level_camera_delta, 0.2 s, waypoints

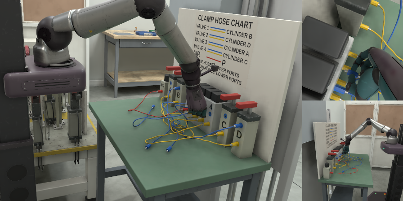R 235 445 1161, 9 77 63, 31 57 -76, 1, tips 18 35 107, 19 57 109, 7 45 62, -10 43 56, -22 42 50. Base. Camera 1393, 2 33 94, 100 -7 0

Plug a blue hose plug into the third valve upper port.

R507500503500499500499t502515491i503484489m500500500r500500500l501499501 B500500500
